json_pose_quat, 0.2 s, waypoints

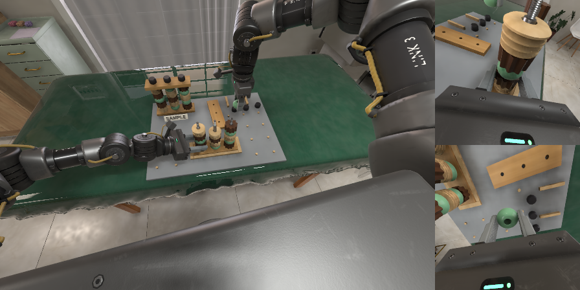R 580 -218 133, 0 0 -100, 100 -9 0, 41. L 471 -39 68, 16 -90 -41, -99 -17 0, 45. Camera 117 -16 596, 52 -13 -84, -24 -97 0
{"right": {"position": [0.580, -0.218, 0.133], "rotation": [0.003, 0.739, 0.674, -0.001], "gripper": 0.041}, "left": {"position": [0.471, -0.039, 0.068], "rotation": [0.349, 0.643, -0.541, 0.414], "gripper": 0.045}}

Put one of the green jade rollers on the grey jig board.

{"right": {"position": [0.584, -0.222, 0.091], "rotation": [0.003, 0.739, 0.673, 0.000], "gripper": 0.039}, "left": {"position": [0.471, -0.039, 0.065], "rotation": [0.346, 0.645, -0.543, 0.411], "gripper": 0.035}}
